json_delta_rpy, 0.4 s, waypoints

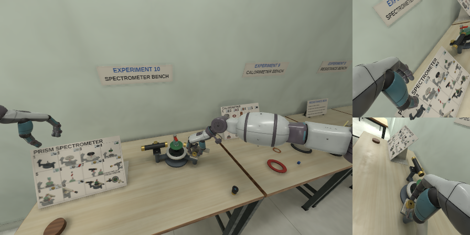R 659 -211 1007, -2 0 -100, 49 87 -1, 14, tips 22 36 153, 23 86 155, 9 56 87. L 662 517 1207, 0 0 -100, -94 34 0, 52, tips 21 -22 153, 33 -94 154, 9 -95 154. Base. Head -9 29. Camera 144 -14 1555, 87 -13 -48, -15 -99 0

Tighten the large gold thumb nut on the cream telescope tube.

{"right": {"position": {"x": 0.5, "y": -0.3, "z": 0.7}, "grip": 0.03, "thumb": {"thumb_x": -19.5, "thumb_y": 8.7, "thumb_z": -0.2}, "index": {"index_x": 19.3, "index_y": -7.9, "index_z": -0.2}, "middle": {"middle_x": 0.0, "middle_y": 0.0, "middle_z": -0.3}}, "left": {"position": {"x": -0.8, "y": 0.1, "z": -0.3}, "thumb": {"thumb_x": -0.2, "thumb_y": 0.6, "thumb_z": -0.2}, "middle": {"middle_x": 0.3, "middle_y": -0.6, "middle_z": 0.2}}, "base": {"forward": 0.0, "left": -0.2, "turn_left": 0.0}, "head": {"pan": -0.1, "tilt": 0.0}}
